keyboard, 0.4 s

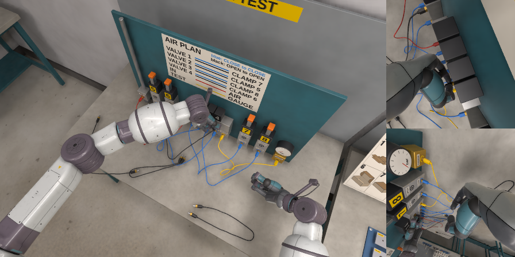R 208 971 294, -76 4 65, 3 100 -2, 8, tips 24 38 133, 26 79 136, 9 54 93. L 75 1017 540, 70 71 -9, 65 -68 -32, 0, tips 23 -45 133, 27 -71 136, 9 -56 79. Base. Camera 1949, -3 88 47, 100 3 0

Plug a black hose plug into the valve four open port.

L> d1 thumb -1 0 0
